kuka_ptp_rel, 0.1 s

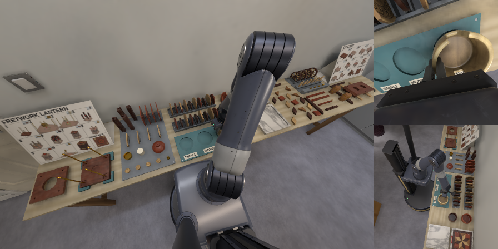R joints 25 41 113 -1 26 -32, 362 -143 864, 0 0 -100, 13 -99 0, 7. Torso joints 552. Base. Head -12 57. Camera 9 139 1564, 53 -11 -84, -20 -98 0

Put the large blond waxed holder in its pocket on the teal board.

PTP_REL {A1 -0.12, A2 0.21, A3 -0.06, A4 -0.15, A5 -0.09, A6 0.87}
GRIP(0.0)
